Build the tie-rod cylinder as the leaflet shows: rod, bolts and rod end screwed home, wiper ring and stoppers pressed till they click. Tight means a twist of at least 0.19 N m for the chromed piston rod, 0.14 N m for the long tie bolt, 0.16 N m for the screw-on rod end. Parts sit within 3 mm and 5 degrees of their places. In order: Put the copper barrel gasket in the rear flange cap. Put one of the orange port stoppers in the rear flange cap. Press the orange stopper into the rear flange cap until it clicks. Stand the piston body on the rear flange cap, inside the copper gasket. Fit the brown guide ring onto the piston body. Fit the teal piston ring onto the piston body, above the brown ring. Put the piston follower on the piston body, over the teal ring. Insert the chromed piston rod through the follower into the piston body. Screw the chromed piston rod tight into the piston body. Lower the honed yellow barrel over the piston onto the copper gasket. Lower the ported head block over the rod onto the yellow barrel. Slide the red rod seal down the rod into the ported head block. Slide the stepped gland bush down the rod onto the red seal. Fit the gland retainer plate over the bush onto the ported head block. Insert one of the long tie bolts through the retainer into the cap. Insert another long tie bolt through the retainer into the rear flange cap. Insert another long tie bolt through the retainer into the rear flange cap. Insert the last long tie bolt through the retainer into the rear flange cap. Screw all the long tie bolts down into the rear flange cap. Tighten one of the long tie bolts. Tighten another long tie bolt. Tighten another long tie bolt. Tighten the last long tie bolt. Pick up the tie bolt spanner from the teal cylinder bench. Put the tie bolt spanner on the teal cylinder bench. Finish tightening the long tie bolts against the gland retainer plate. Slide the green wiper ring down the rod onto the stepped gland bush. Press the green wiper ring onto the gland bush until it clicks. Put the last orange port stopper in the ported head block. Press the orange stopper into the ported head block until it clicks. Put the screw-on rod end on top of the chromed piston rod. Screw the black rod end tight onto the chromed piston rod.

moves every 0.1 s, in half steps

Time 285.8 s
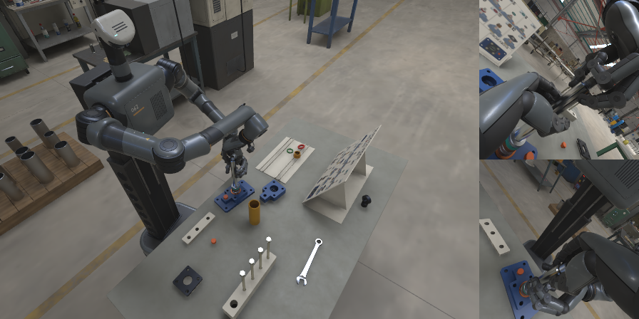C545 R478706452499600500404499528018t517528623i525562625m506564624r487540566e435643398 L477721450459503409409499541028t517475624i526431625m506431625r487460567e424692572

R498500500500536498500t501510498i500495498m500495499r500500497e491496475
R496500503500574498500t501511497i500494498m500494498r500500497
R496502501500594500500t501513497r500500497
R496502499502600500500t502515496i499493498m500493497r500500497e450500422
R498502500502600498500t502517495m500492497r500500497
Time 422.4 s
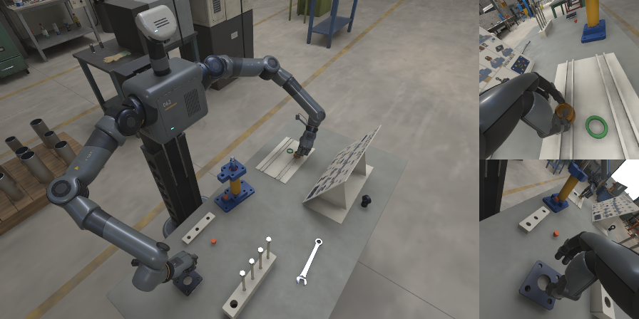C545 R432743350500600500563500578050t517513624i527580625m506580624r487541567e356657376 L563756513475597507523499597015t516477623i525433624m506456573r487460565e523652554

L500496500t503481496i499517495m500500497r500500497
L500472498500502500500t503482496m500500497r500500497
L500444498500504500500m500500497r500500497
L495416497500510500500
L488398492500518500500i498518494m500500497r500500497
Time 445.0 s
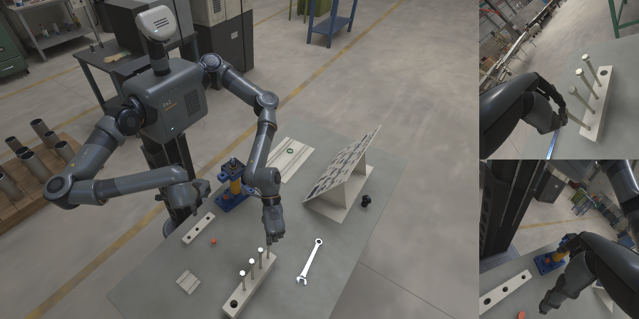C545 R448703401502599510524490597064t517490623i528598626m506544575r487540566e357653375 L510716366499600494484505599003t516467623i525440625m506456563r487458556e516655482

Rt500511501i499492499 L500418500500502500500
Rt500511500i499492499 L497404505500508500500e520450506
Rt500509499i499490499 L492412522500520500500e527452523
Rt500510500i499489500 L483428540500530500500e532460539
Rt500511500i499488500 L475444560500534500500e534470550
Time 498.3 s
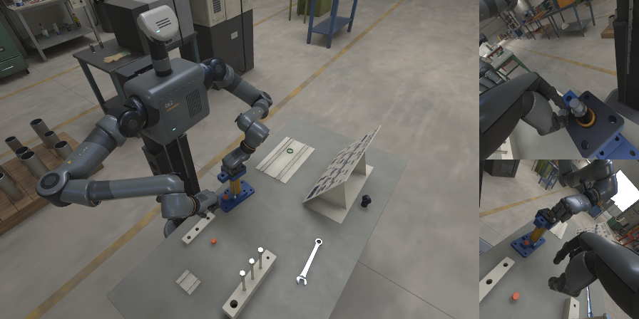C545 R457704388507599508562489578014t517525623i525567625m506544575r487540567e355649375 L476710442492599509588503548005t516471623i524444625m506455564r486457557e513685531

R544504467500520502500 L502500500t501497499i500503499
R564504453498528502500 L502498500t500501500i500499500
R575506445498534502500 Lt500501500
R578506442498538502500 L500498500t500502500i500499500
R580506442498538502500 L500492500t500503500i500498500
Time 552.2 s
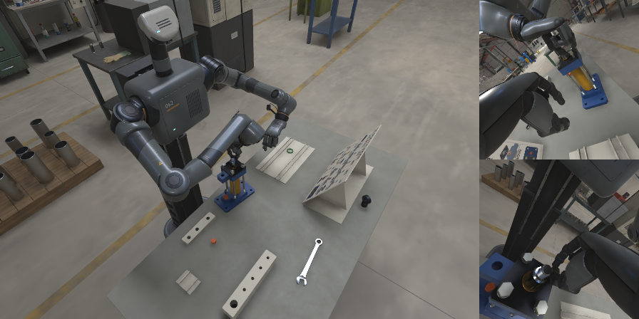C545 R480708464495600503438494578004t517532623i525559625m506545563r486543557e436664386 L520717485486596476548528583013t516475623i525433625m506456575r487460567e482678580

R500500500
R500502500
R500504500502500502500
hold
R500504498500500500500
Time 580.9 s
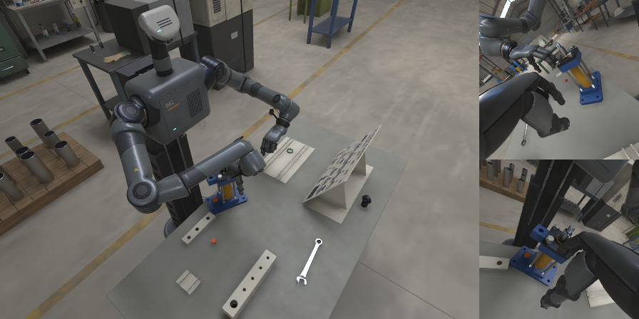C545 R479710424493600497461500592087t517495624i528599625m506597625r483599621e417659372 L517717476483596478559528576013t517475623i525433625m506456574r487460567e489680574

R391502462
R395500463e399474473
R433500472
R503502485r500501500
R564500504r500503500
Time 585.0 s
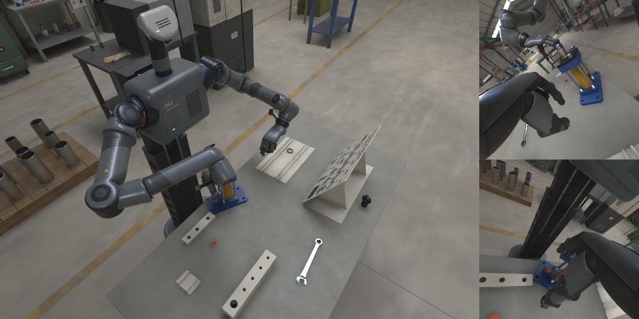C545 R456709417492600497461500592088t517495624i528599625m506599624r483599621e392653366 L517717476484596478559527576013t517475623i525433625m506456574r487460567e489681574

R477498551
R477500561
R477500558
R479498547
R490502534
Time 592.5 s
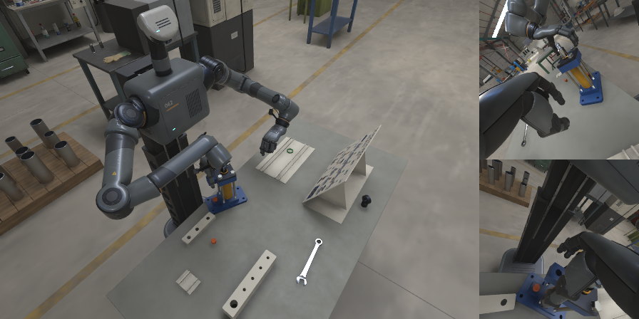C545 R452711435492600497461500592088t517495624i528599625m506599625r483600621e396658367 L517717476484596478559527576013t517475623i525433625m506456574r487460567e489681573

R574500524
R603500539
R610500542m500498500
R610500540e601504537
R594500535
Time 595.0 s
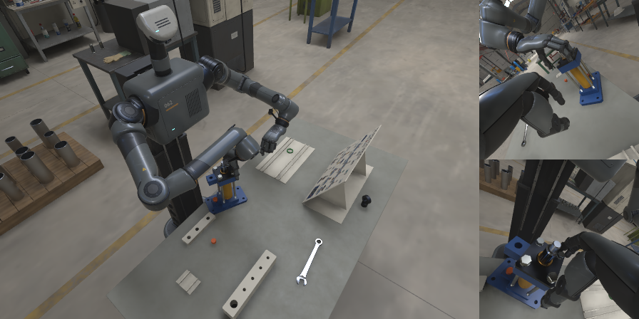C545 R480711446491600497460499592091t517495624i529605623m506599625r483599621e425663378 L516717476484596478559527576013t517475623i525433625m506456574r487460567e489681573

R556492514m500498500
R534494485m500502500
R522496457
R521498441
R525498438 L500498498
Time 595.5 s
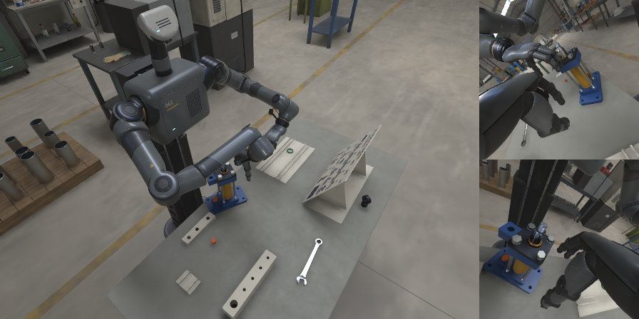C545 R490710440492600497461499592087t517495624i528599625m506598625r483599621e430661380 L517717476484596478559527576013t517475623i525433625m506456574r487460567e489681574

R525498448 L502500500
R517500460
R497504472
R474508481
R442506477e447496470
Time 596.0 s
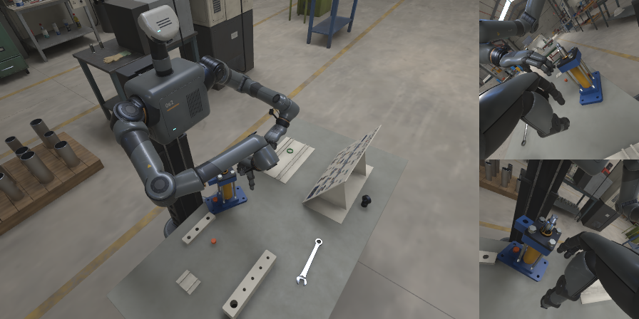C545 R492710430492600497461499592087t517495624i528599625m506598625r483599621e427660378 L517717476484596478559528576013t517475623i525433625m506456574r487460567e489681574

R416502465
R399502463
R393500464
R391502464m500503500
R406500467
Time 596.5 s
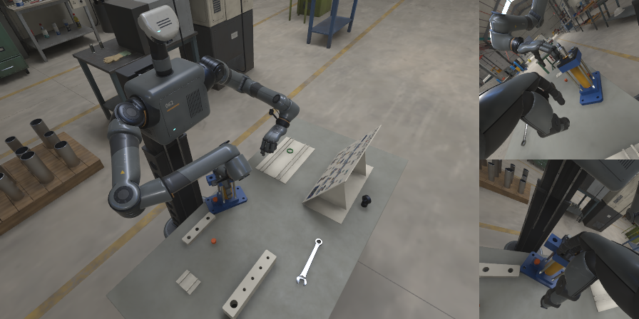C545 R470710421493600497462500592084t517495624i528596625m506595625r483598621e402657368 L517717476483596478559528576013t517475623i525433625m506456574r487460567e489681574

R464504481m500508499
R534502497m500502499
R585500518r500503499
R602500533r500501500e603512525
R604500543e604508533
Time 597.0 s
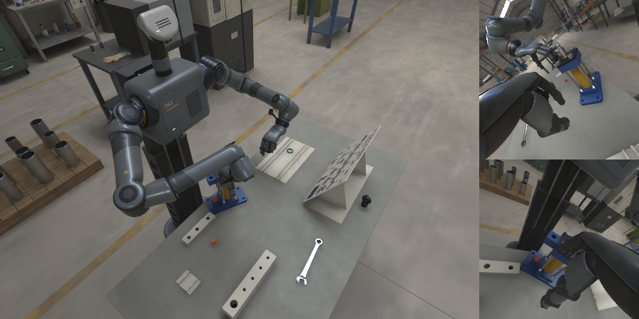C545 R476711421491600497461499592088t517495624i528598625m506599624r483600621e412659370 L517717476484596478559527576013t517475623i525433625m506456574r487460567e489681574

R594498545e597504538
R563498541
R527498532
R472500501
R426500474 L500500498
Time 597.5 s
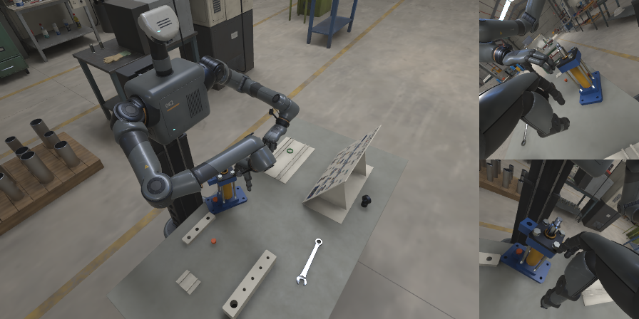C545 R488710429492600497461500592086t517495624i528595626m506599624r483599621e424659376 L517717476484596478559528576013t517475623i525433625m506456574r487460567e489681574

R397502461
R390500460i500503499
R391502462e399478471
R406500467
R466504482i500501500
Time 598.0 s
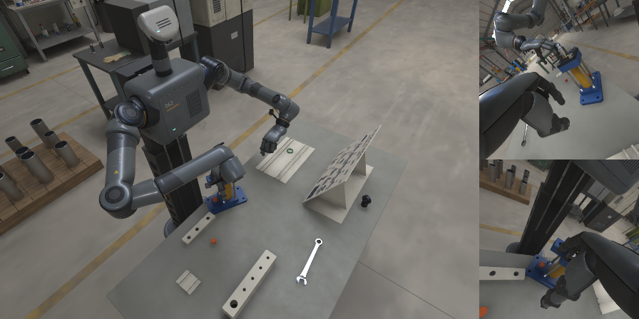C545 R463710418493600497462500592087t517495624i528599625m506598624r483595622e398655367 L517717476484596478559528576013t517475623i525433625m506456574r487460567e489681573

R532502498
R583500517r500503499
R602502533 L505502503
R604500543
R594498545
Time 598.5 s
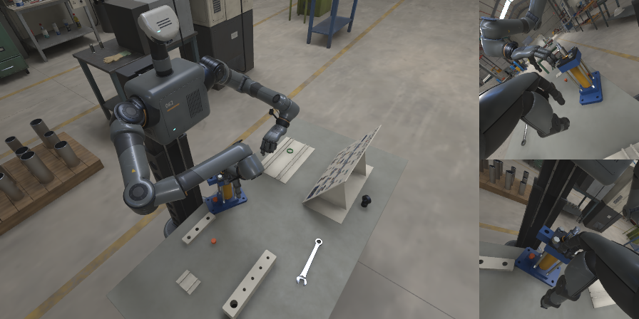C545 R482711423491600497461499592088t517495624i528599625m506599624r483600621e418659373 L517717476484596478559527576013t517475623i525433625m506456574r487460567e489681574

R563498541r500499500
R524498530 L498498498
R472500501e477496486
R425500472e428492463 L497500496
R397502461e402492458
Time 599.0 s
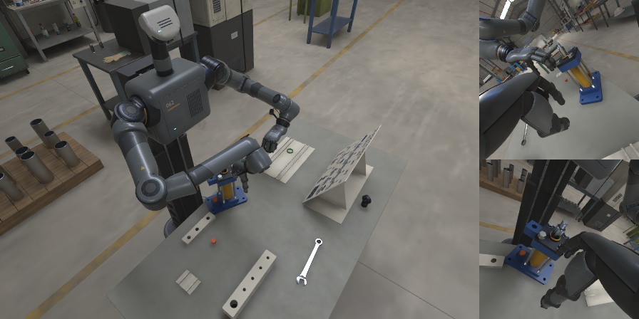C545 R484711427492600497461500592085t517495624i528596625m506597624r483599621e420659373 L517717476483596478559528576013t517475623i525433625m506456574r487460567e489681574

R390500460
R391502462r500501500
R408500467 L498498502500502500500
R466504482 L501500504
R534502497 L500500502500500500500
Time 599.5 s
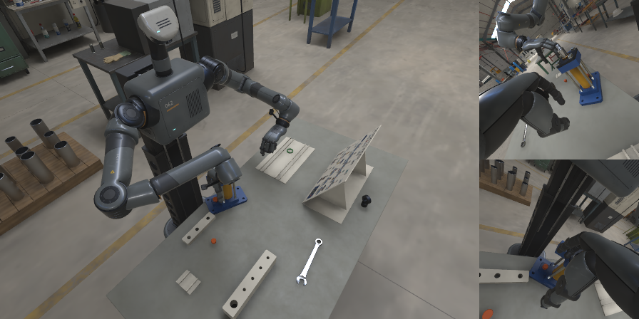C545 R462711417492600497461500592088t517495624i528599625m506599624r483597621e397656367 L516717476483596478560527575013t517475623i525433625m506456574r487460567e490681573

R582500515r500503500
R600500533 L504502501
R602500543
R594500545e595504539
R565498538r500499500e569498531
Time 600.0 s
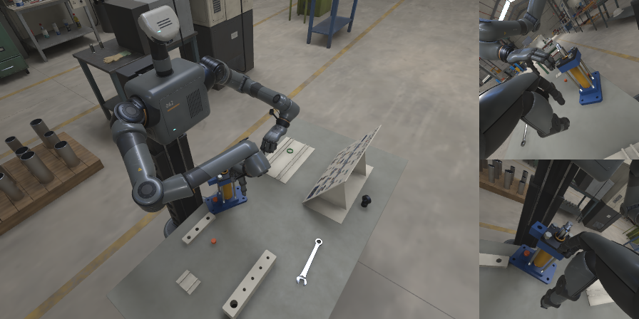C545 R487711426491600497461499592088t517495624i528599625m506599624r483600621e423660375 L517717476483596478559528576013t517475623i525433625m506456574r487460567e490681574

R534498530e538498519
R513500516
L500498498
hold
hold
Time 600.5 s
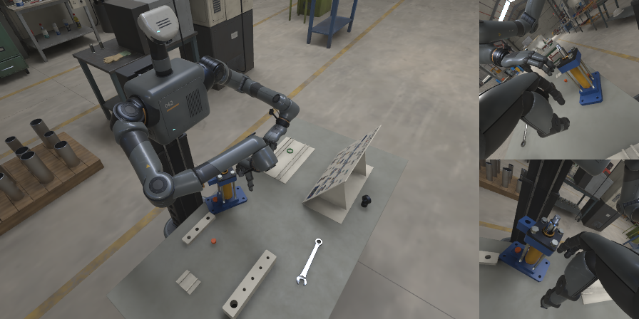C545 R491711430492600497461500592088t517495624i528599625m506599624r483599621e428659378 L517717476483596478559528576013t517475623i525433625m506456574r487460567e490681573

R500500502
R492500502
R457500488500502500500
R421500471
R397502461
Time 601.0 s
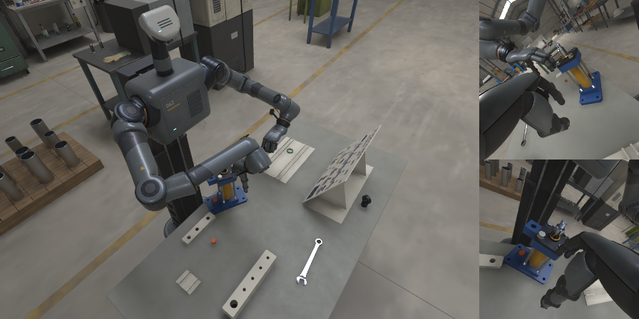C545 R484711427492600497462500593085t517495624i528595626m506597624r483599621e419660373 L518717476483596478559528576013t517475623i525433625m506456574r487460567e490681573

R388500461 L494498499
R391502464
R406500469
R464504481e470486492
R532502496r499506499
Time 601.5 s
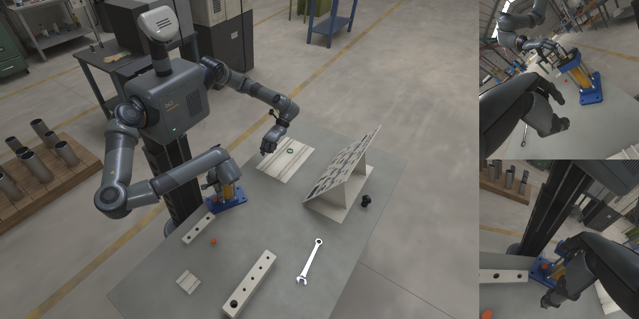C545 R462711417492600497463500593087t517495624i528599625m506598624r483594622e397656367 L517717476483596478559528576013t517475623i525433625m506456574r487460567e490681573

R581500517r500505499
R602500533r500502500
R604500543
R594498545r500499500
R563498541
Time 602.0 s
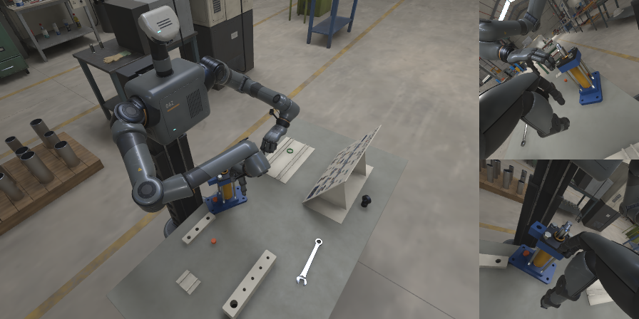C545 R487711426491600497461499592088t517495624i528599625m506599624r483600621e422660375 L517717476483596478559528576013t517475623i525433625m506456574r487460567e490681573

R526498530
R474500501
R426500474e430492465
R397502461
R388500461
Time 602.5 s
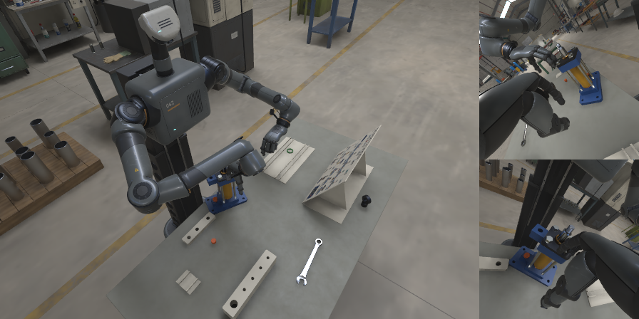C545 R479711424492600497462500593086t517495624i528598625m506596624r483599621e414659371 L517717476483596478559528576013t517475623i525433625m506456574r487460567e490681573

R391502464
R406500469
R464502483
R530502496
R580500515r500505499
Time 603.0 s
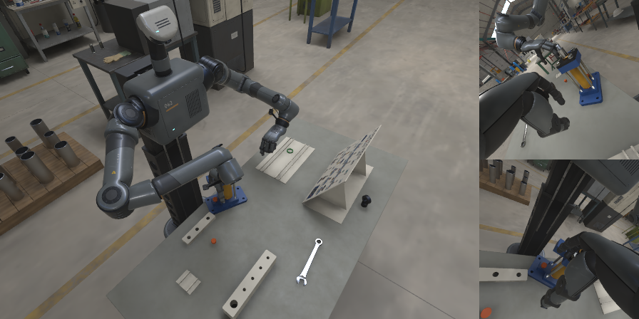C545 R465711417492600497462500593088t517495624i528599625m506599624r483598621e400657367 L516717476484596478560527576013t517475623i525433625m506456574r487460567e490681573

R602500533r500502500
R606500543e604508533
R596500544e599500538
R565498538r500499500
R534498530
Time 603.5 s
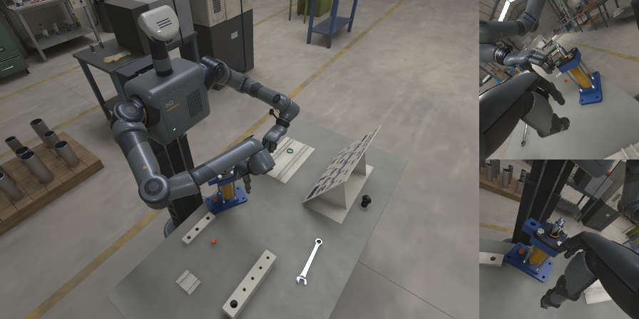C545 R490711428491600497461499592088t517495624i528599625m506599624r483600621e426659376 L517717476483596478559528576013t517475623i525433625m506456574r487460567e490681573

R513500516
hold
L500500498
hold
R500500502
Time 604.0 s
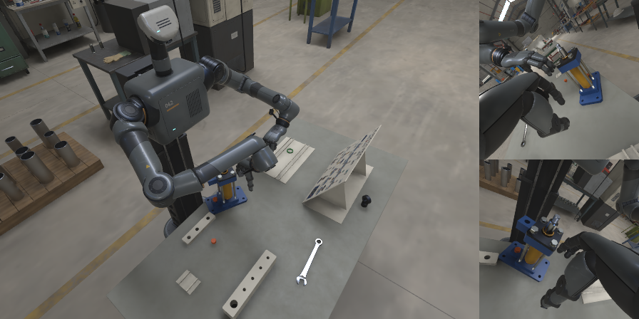C545 R491711430492600497461500592088t517495624i528599625m506599624r483599621e428659378 L517717476483596478559528576013t517475623i525433625m506456574r487460567e490681573

L500500502
hold
R498500502
R476500494
R439500477
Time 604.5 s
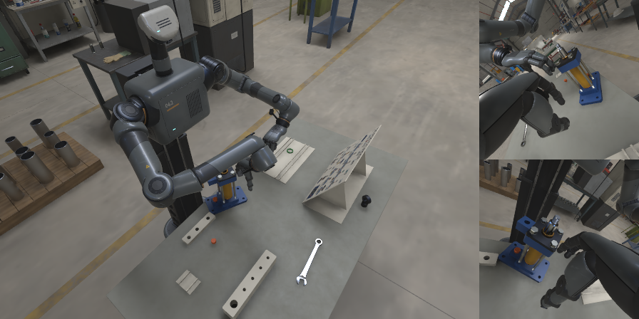C545 R491711430492600497461500592088t517495624i528599625m506599624r483599621e426660377 L517717476483596478559528576013t517475623i525433625m506456574r487460567e490681573

R410498465
R391500464
R387502465 L494496499
R389504465r500504500e395476474
R432500473
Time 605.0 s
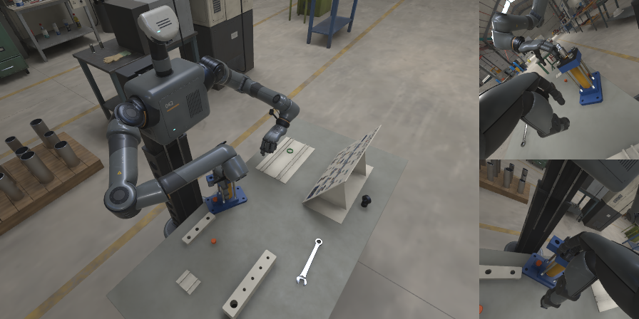C545 R468710420493600497463500593084t517495624i528597625m506593624r483598621e400656367 L517717476483596478559528576013t517475623i525433625m506456574r487460567e490681573

R502502487m500505500
R560500507r499506499
R594500524
R605500539r500501500
R604500543r500499500 L502502502
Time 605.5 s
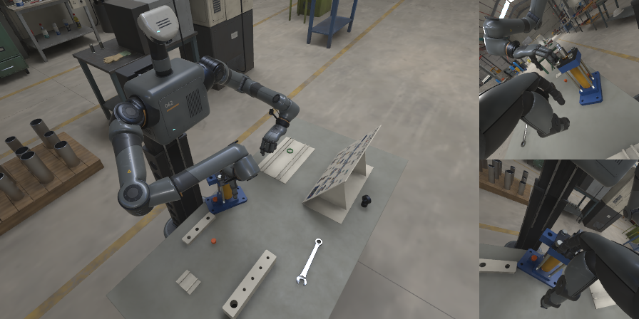C545 R479711422491600497462499592088t517495624i528599625m506599624r483600621e414659371 L517717476483596478559528576013t517475623i525433625m506456574r487460567e490681573

R582498543
R546498538
R499500516
R446500486e450494473
R410500465e414488458
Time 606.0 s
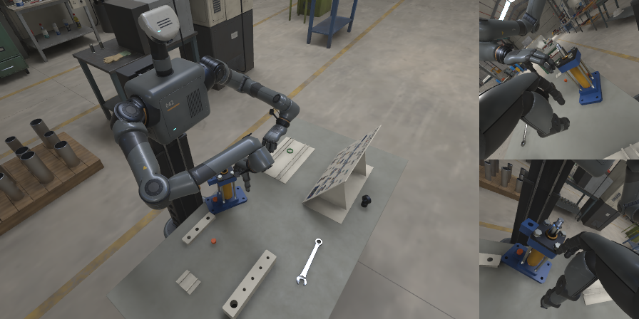C545 R489711429492600497462500592086t517495624i528595626m506599624r483599621e422660375 L517717476483596478559528576013t517475623i525433625m506456574r487460567e490681573

R393500462 L495498497
R387502465
R390502466
R432502475
R500504488m500505500
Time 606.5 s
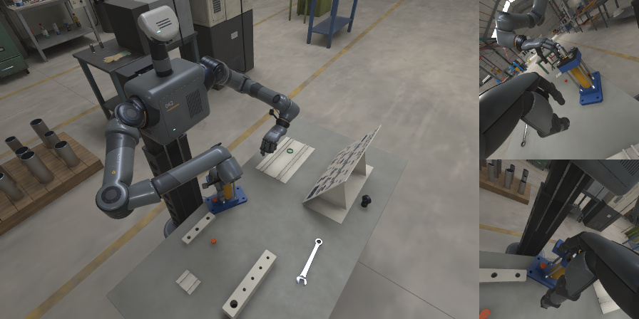C545 R462711418492600497463500593087t517495624i528599625m506598624r483594622e397656367 L517717476483596478559528576013t517475623i525433625m506456574r487460567e490681573

R560502505m500501500r499506499
R594500524r500505499 L503500504
R605500539r500501500 L505502503
R603500545
R580498544e582500535
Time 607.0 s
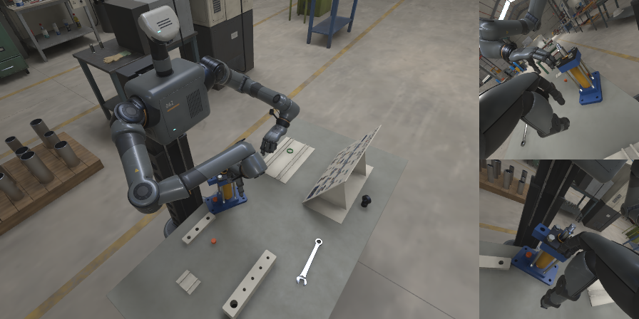C545 R482711424491600497461499592088t517495624i528599625m506599624r483600621e420660374 L517717476483596478559528576013t517475623i525433625m506456574r487460567e490681574

R548498538
R501498516
R446500486
R410500465 L497498496
R391500462 L495498497
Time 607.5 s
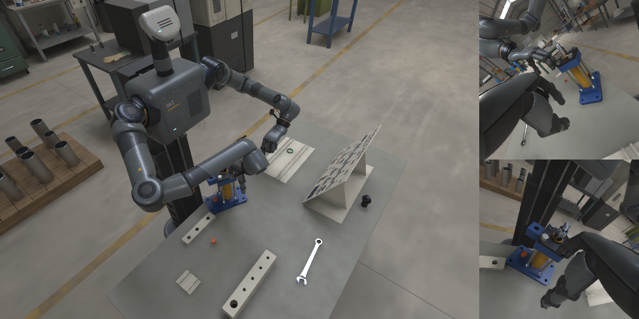C545 R482710426492600497462500593084t517495624i528597625m506594624r483599621e417659372 L517717476483596478559528576013t517475623i525433625m506456574r487460567e490681573

R385502465
R390502466e397478475
R432502475e436476484
R501504485m500505500e506496499
R560502507m500501500r500505499
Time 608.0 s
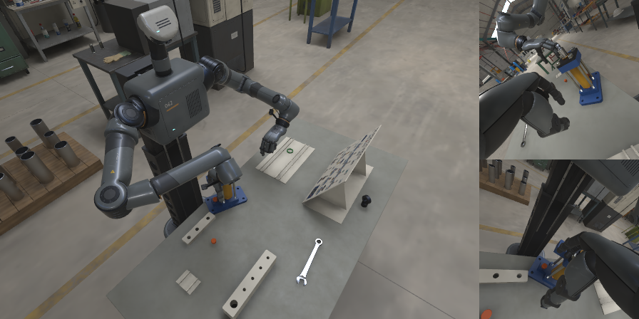C545 R463711417493600497463500593088t517495624i528599625m506599624r483597621e399656367 L516717476483596478559528576013t517475623i525433625m506456574r487460567e490681573

R592500525r500503499 L502500502
R603500537r500501500
R604500543
R582498543r500499500
R550498537r500499500
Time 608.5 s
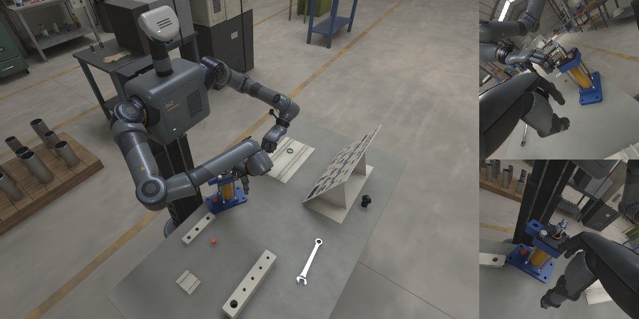C545 R489711427491600497461499592088t517495624i528599625m506599624r483600621e424660376 L517717476483596478559528576013t517475623i525433625m506456574r487460567e490681574

R523500522
R507500507
L500500498
hold
R500500500
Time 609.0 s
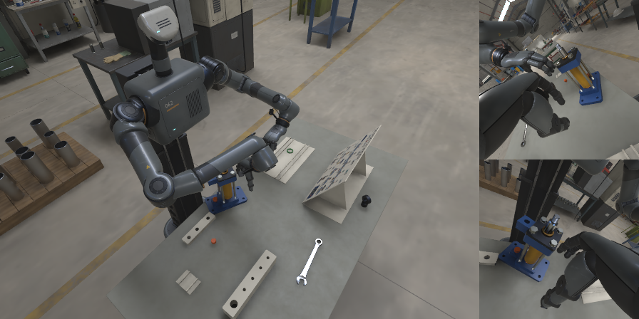C545 R492711430492600497461500592088t517495624i528599625m506599624r483599621e428660378 L517717476483596478559528576013t517475623i525433625m506456574r487460567e490681573

R489500498
R472500493
R448500484e454492474
R421500471
R399500465
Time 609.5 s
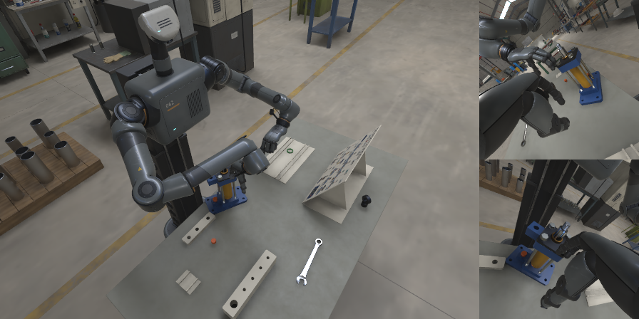C545 R484711427492600497462500592086t517495624i528595626m506599624r483599621e418659372 L517717476483596478559528576013t517475623i525433625m506456574r487460567e490681573

R390502466
R390502466
R395500465
R431504471m500507500
R497504482r500505500
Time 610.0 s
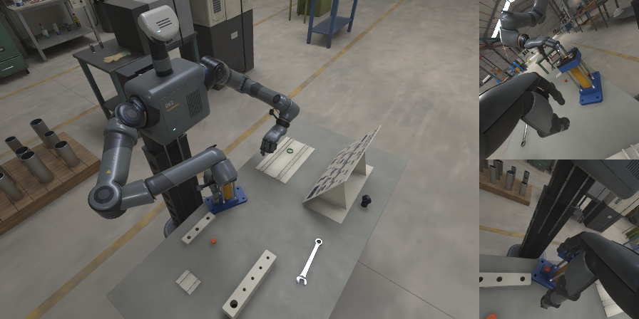C545 R457711416493600497462500593088t517495624i528599625m506599625r483598621e392655366 L517717476483596478559528576013t517475623i525433625m506456574r487460567e490681573

R559500499m500501500r500501500
R594500522m500499500
R603500537m500499500e604516523
R602500543e606510530 L500500502
R582498543e588506532
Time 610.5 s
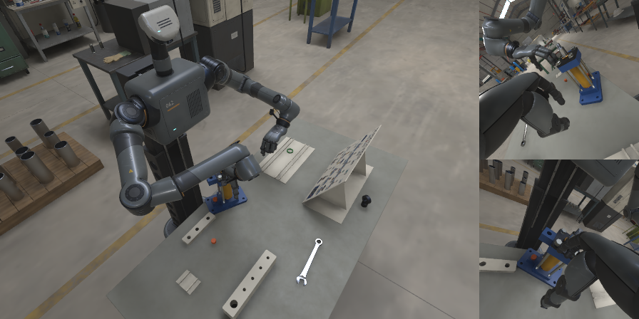C545 R480711422491600497461499592088t517495624i528599625m506599625r483599621e415659371 L517717476483596478559528576013t517475623i525433625m506456574r487460567e490681573

R551498541
R504500522
R449500490 L500500498
R408500469
R391502464m500505500
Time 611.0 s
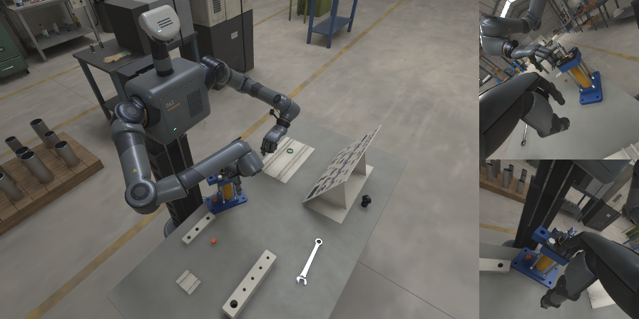C545 R480711425492600497462500592085t517495624i528598625m506594625r483599621e412659371 L517717476483596478559528576013t517475623i525433625m506456574r487460567e490681573

R387502465
R393500466
R432504473m500507500
R499502482m500501500r500504499
R558500497e562506504
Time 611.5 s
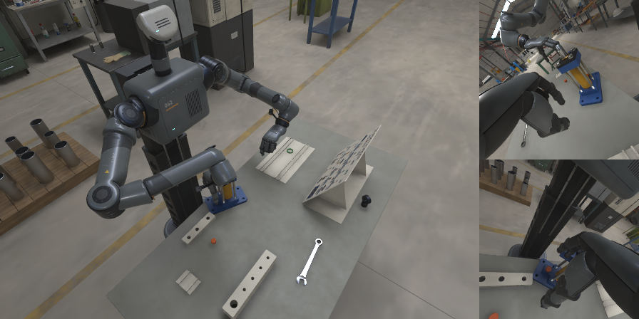C545 R457711416492600497462500593088t517495624i528599625m506599625r483598621e394655366 L516717476483596478559528576013t517475623i525433625m506456574r487460567e490681573

R592502521
R603500537
R600498544 L500500502
R582498543
R551500541
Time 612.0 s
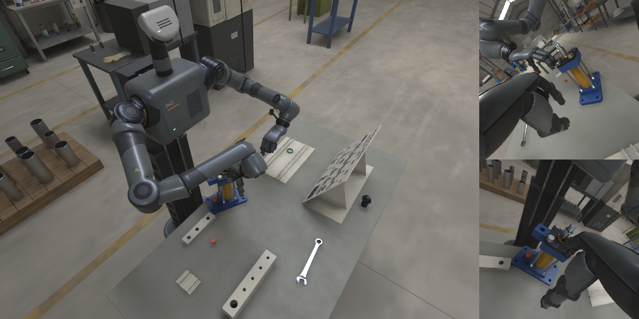C545 R484711425491600497461499592088t517495624i528599625m506599625r483599621e420659373 L517717476483596478559528576013t517475623i525433625m506456574r487460567e490681573

R504500522
R447500488 L500500498
R408500469
R391500464m500505500e397482465
R387502465e397474471
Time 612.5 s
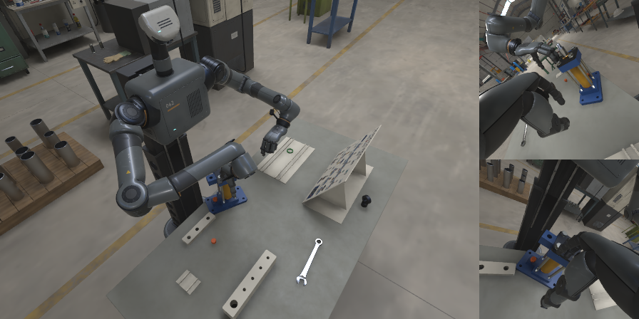C545 R471711422492600497462500593085t517495624i528594626m506598625r483598621e407658369 L517717476483596478559528576013t517475623i525433625m506456574r487460567e490681573

R392500466r500501500
R432504473m500507500
R497502482m500501500 L498498502
R556500497
R592502521
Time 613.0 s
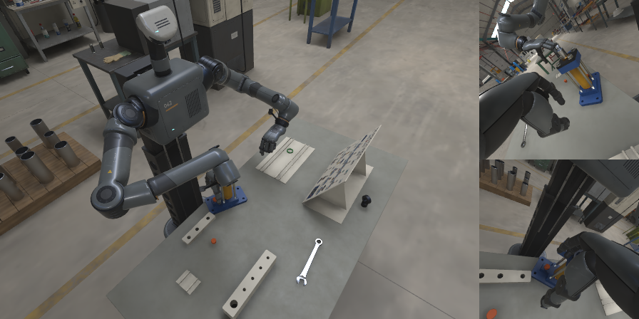C545 R462711416492600497462500592088t517495624i528599625m506599625r483599621e398656367 L516717476484596478560527576013t517475623i525433625m506456574r487460567e490681573

R603500537
R602498543
R584498543
R552500539
R528500527
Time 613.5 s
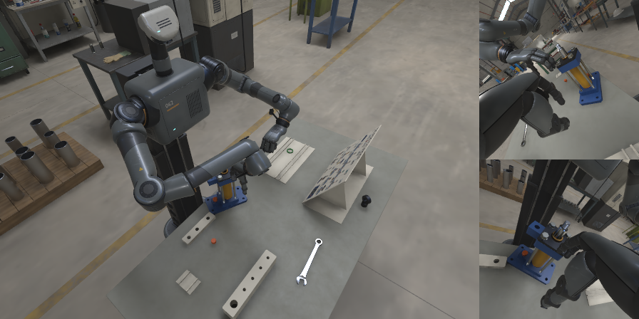C545 R486711427491600497461499592088t517495624i528599625m506599625r483599621e422660375 L517717476483596478559528576013t517475623i525433625m506456574r487460567e490681573

hold
hold
R498500502500500498500i500503499
Ri500504499
R476500494e477492486
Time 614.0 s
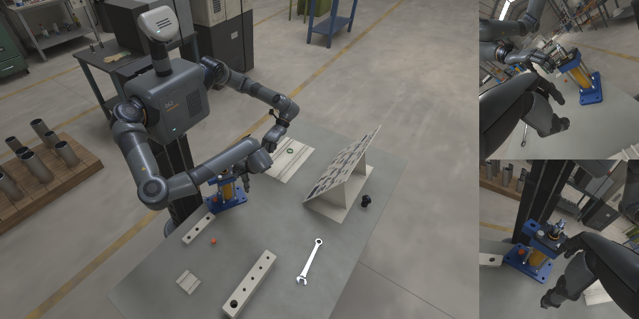C545 R488711428492600497461500592086t517495624i528596625m506599625r483599621e424660376 L517717476483596478559528576013t517475623i525433625m506456574r487460567e490681573

R435500480i501505499
R404500468i501506499 L498500500
R389500465i500502500
R391500464i500499500m500503499
R397494465500498502500m500501500
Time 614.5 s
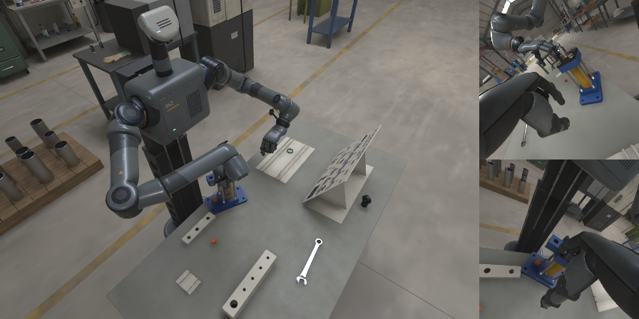C545 R466710419493600497462500593086t517495624i528599625m506594625r483599621e401657367 L517717476483596478559528576013t517475623i525433625m506456574r487460567e490681573

R418494487m500506500
R447496522i500499500m500501500
R471498548
R477498559e504502501
R479498557
